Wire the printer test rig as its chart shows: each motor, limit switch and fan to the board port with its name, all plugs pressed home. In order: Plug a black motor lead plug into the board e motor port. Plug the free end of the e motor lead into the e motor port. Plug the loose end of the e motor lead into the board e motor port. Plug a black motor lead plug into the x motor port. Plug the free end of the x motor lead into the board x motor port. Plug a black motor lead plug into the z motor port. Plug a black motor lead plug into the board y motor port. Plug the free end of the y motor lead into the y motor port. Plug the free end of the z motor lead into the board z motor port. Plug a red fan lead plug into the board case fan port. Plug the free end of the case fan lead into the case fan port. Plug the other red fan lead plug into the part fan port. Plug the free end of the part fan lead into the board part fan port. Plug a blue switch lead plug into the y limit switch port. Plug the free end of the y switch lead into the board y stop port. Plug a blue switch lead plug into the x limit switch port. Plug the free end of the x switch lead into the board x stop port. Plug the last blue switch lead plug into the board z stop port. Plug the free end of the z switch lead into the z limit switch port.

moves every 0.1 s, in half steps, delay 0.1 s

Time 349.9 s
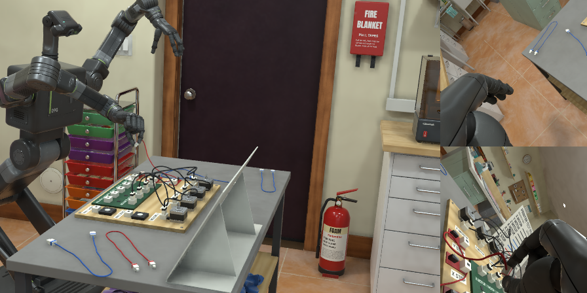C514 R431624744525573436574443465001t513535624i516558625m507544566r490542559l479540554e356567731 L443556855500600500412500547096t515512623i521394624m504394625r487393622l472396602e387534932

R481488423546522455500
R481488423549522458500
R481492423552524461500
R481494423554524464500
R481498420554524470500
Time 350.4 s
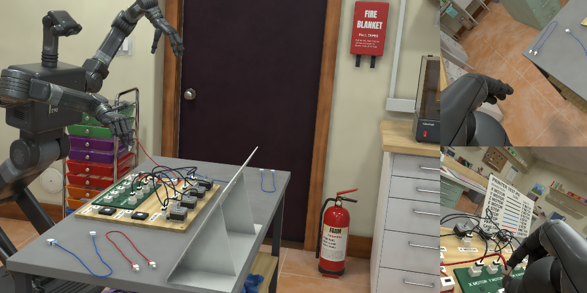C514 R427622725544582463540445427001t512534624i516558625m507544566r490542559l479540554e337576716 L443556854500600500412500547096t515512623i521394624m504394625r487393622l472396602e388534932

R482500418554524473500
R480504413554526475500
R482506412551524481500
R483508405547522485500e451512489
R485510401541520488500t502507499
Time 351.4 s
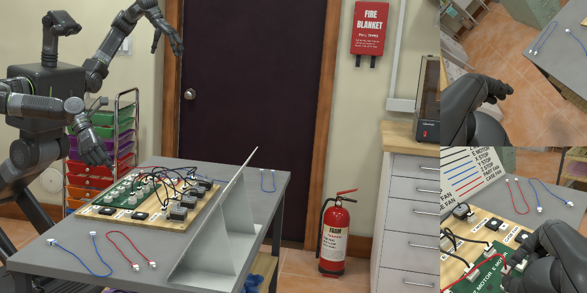C514 R421630679561579501504499400001t513535624i516558626m507545565r490542558l478541553e312587708 L443556854500600500412500547096t515512623i521394624m504394625r487393622l472396602e388534932

R497546436m500500498
R498538460
R499526479r500500499
R500512494t502510497i501490496
R500502500t501506499i500494498
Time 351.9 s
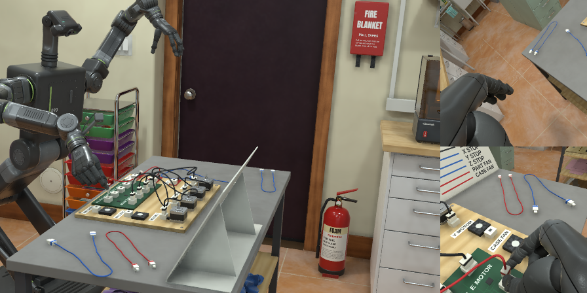C514 R420639667561580501503499400000t513536624i517557626m507545563r490543556l478542551e313591707 L443556854500600500412500547096t515512623i521394624m504394625r487393622l472396602e388534932

Rt502505499i500495499m500500502r500500501l501499501
Rr500499502l501499502
Ri501494498m500500503
Rt501506498r500499502
hold
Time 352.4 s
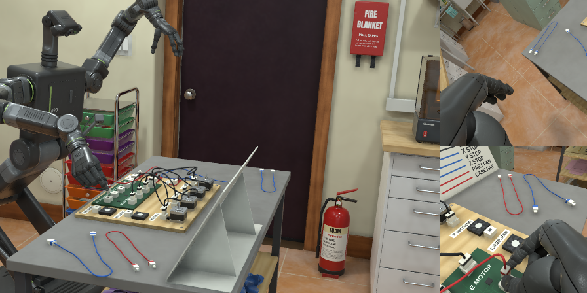C514 R420639666561580501503499400001t514535624i516558626m507545565r490542558l479541553e314591707 L443556854500600500412500547096t515512623i521394624m504394625r487393622l472396602e388534932

R500496503
hold
hold
R500498503
hold
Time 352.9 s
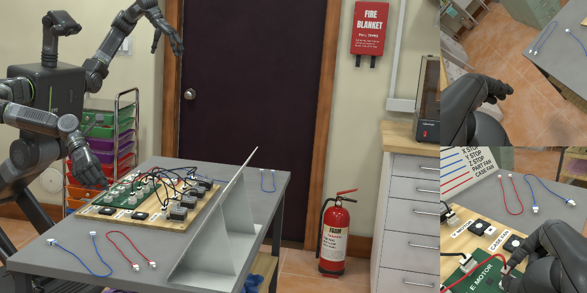C514 R420639667561580501503499400001t513535624i516558626m507545566r490541559l479541553e314591707 L443556854500600500412500547096t515512623i521394624m504394625r487393622l472396602e387534932

hold
hold
hold
hold
hold
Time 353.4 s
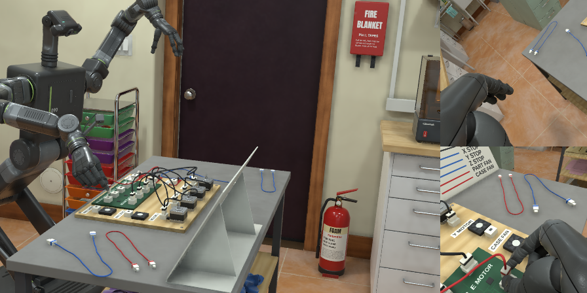C514 R421639667561580501503499400001t513535624i516558626m507545566r490541559l479541553e314591707 L443556854500600500412500547096t515512623i521394624m504394625r487393622l472396602e387534932

hold
hold
hold
hold
R499502501500506500500
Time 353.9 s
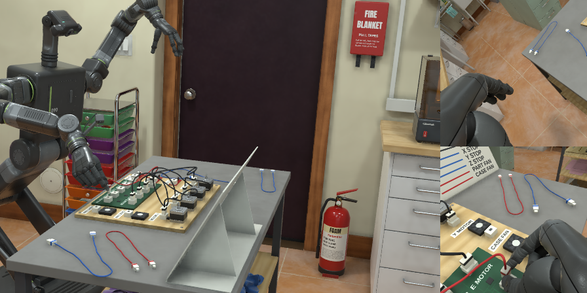C514 R421639667561580501503499400001t513535624i516558626m507545566r490541559l479541553e314591707 L443556854500600500412500547096t515512623i521394624m504394625r487393622l472396602e388534932

R496506501500512500500
R497508503500510500500
R499506501
R499508501
R499510501e506496500
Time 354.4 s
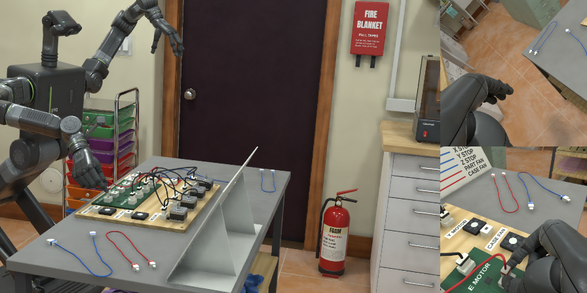C514 R420641667561579498497499400001t513535624i516558626m507545566r490541559l479541553e315592707 L443556854500600500412500547096t515512623i521394624m504394625r487393622l472396602e388534932

hold
hold
Rt500506498m500499501l500500501
hold
hold
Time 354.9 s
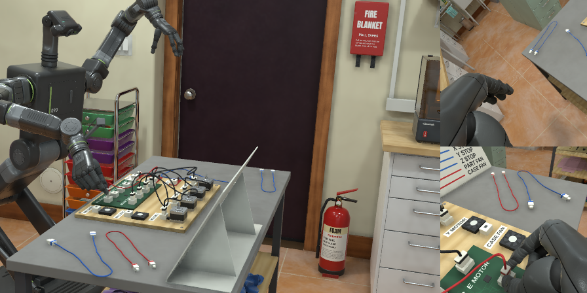C514 R420643667561580498497499400001t513535624i516557626m507544567r490541559l478541553e315591708 L443556854500600500412500547096t515512623i521394624m504394625r487393622l472396602e388534932

R500502500503502503500t501510497i501490497
R503504500504502504500t502516495i502484494m500500499l501500499
R503508500t502521492i503480491m500501498r500501498
R501514501t503525490i504477489m500500497l500501498
R501516501501500501500t505523490i505478489m500501498r500501498
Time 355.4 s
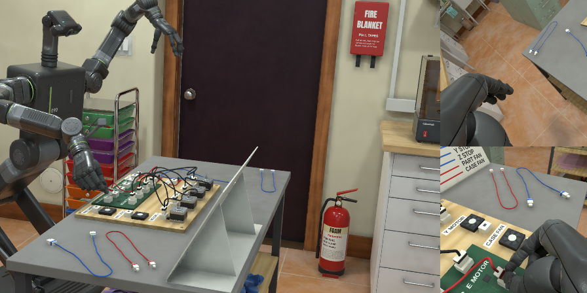C514 R420643667559581498496501400000t513540623i517552624m507544566r490541559l479541553e316591708 L443556854500600500412500547096t515512623i521394624m504394625r487393622l472396602e387534932

R500512503t505512495i502489495m500501498r500501498l500501498
R500510503t505493504i498511504m499499510r500498509l501497508
Rt507495504i498513504l501497508
R501502501
R503498503t506498503
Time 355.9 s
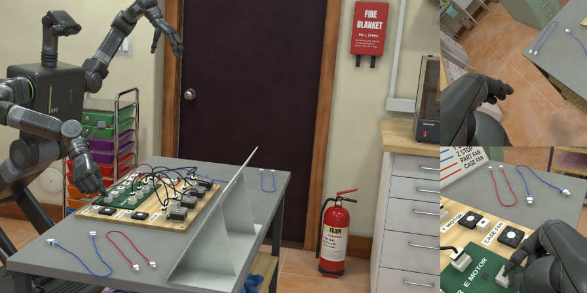C514 R420645666559581499496501400000t510545622i517554624m506543573r490540565l479539559e317592708 L443556855500600500412500547096t515512623i521394624m504394625r487393622l472396602e388534932

R506494503t505507498i502488496m500500499r500500499l500500499
R506492503t505522489i505473487m500500497r500500497l500500497
Rt507533479i508463478l501500497
Rm500500497r500500497
Ri507467479m500500497r500500497l501501497
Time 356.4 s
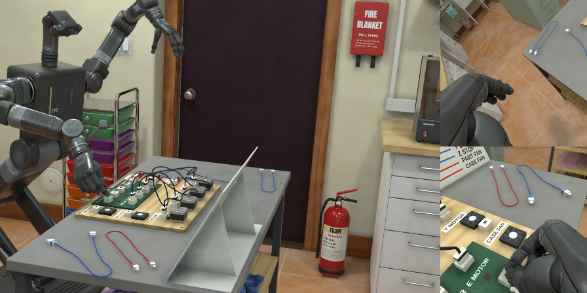C514 R421645667559581499497501400000t511546622i517552624m506543572r490540563l479539557e317592708 L443556854500600500412500547096t515512623i521394624m504394625r487393622l472396602e387534932

Rt510530482m500500497
Rt506490506i498510506m500500504r500500504l500500503
hold
Ri497512507
R497498500t508505499i500496498m500500501r500501500l500500501
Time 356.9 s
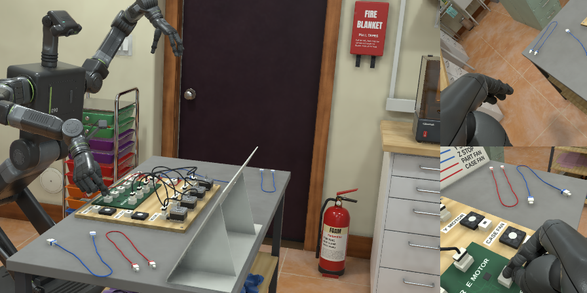C514 R421645667559581499496501400000t508549621i518544623m506543573r490540565l479539559e317592708 L443556854500600500412500547096t515512623i521394624m504394625r487393622l472396602e387534932

Rt510521490i504480488m500500497r500500497l500500498
Rt512531482i506471480
Rt512530482m500500497r500500497l501500497
Rt511527483i505479484m500500497r500500497l501501497
R499496501i504483487m500500497r500500497
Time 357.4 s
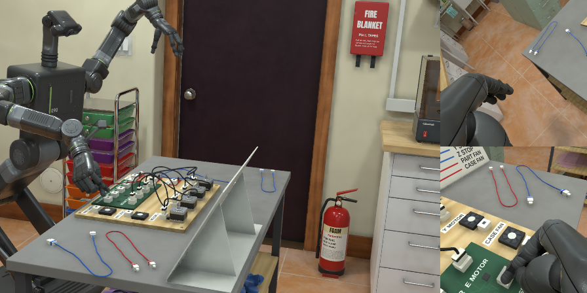C514 R420645666559581499496501400000t508555619i520534618m506545571r490540562l479539556e317592708 L443556854500600500412500547096t515512623i521394624m504394625r487393622l472396602e388534932

Rt511524485r500500497l500500498
Rt511523486m500500497r500500497l500500498
Rl500500498
Rm500500497r500501498l500501498
Rr499501498
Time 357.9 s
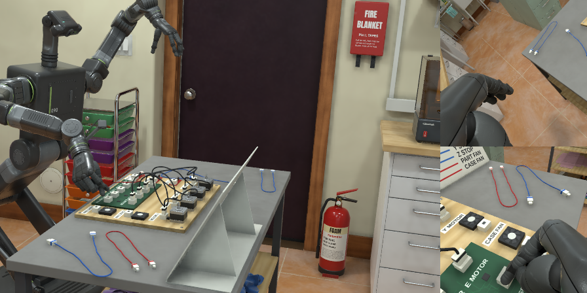C514 R420644666559581499496501400000t508557618i520533617m506548570r491540558l479540553e316592708 L443556854500600500412500547096t515512623i521394624m504394625r487393622l472396602e388534932

Rt511522487m500500497l500501499
Rr499501499l500501499
hold
Rr500502499l500501499
hold
